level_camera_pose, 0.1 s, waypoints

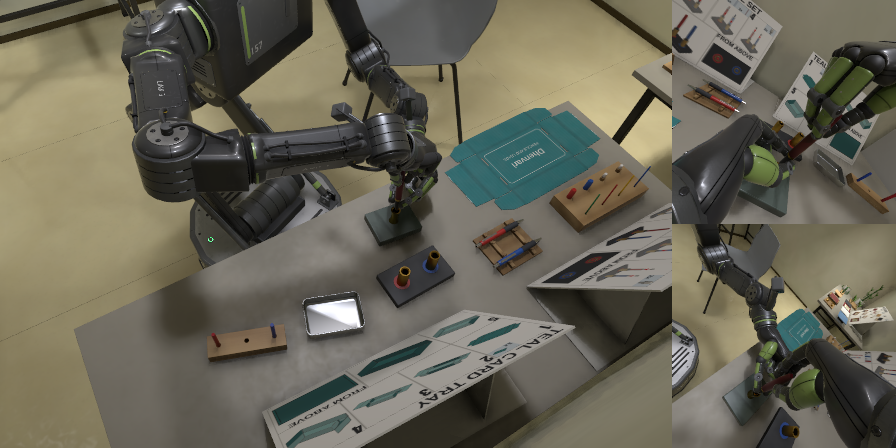R 143 735 581, 0 100 0, 68 0 73, 4, tips 15 36 124, 24 57 125, 6 53 126, -10 43 56, -22 42 51. L 148 813 584, -56 31 -76, -80 0 59, 1, tips 15 -35 124, 16 -56 125, 6 -45 63, -10 -43 56, -22 -42 51. Base. Camera 1640, 2 84 54, 100 -3 0
R536684395500600500568500573004t500500500i500500500m500500500r500500500l500500500 L537703396444531424420500559001t500500500i500500500m500500500r500500500l500500500 B500500500

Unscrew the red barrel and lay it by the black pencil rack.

R536684396500600501545499590000t501512496i499492497m500497499 L537704396444531424420500559000t498495499i501506498m500501502r500501501 B500500501
